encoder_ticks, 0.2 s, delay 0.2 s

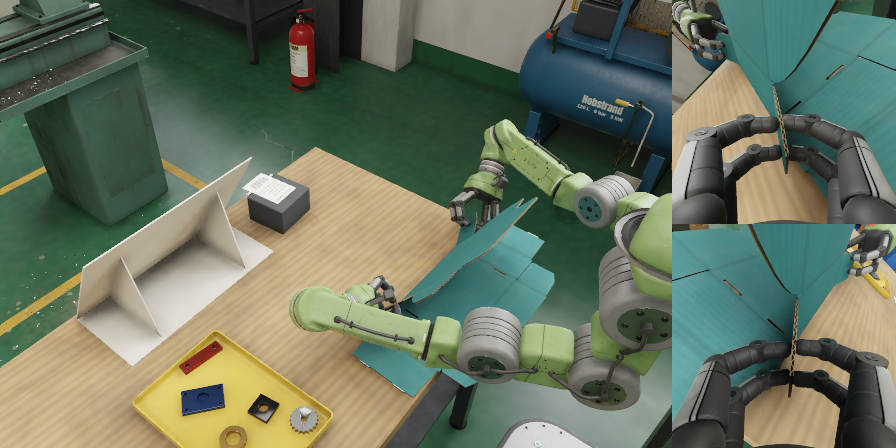R joints 19 1 63 31 120 -159 19, 490 -155 33, -16 78 -60, 73 51 46, 2, tips 18 0 123, 18 18 127, -18 15 126, -18 0 129. L joints 21 1 70 21 120 -160 16, 489 174 46, -16 -78 -60, -72 51 -47, 0, tips 19 3 128, 18 -13 125, -18 -9 129, -18 7 130. Torso joints 644. Base. Camera 74 871 1018, 47 -57 -67, -77 -63 0
2263,2055,2760,2403,3417,234,2259,2,18,0,123,18,18,127,-18,15,126,-18,0,129,2289,2061,2846,2286,3414,223,2228,0,19,3,128,18,-13,125,-18,-9,129,-18,7,130,644,0,0,2048

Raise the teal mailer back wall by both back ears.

2326,1985,2793,2353,3423,387,2407,0,18,0,124,18,8,122,-18,6,121,-18,17,113,2354,2029,2864,2203,3419,368,2377,0,19,-4,121,18,-9,123,-18,14,114,-18,-13,116,644,0,0,2048
